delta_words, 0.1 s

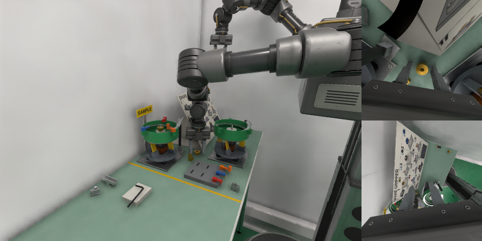R 213 -1 1063, 0 100 0, 100 0 -1, 36. L 84 424 794, 0 100 0, 100 0 3, 48. Base. Camera 442, 0 32 95, 100 -1 0

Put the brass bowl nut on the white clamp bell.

R near 1 L down 2 tipaway 0 B500500500
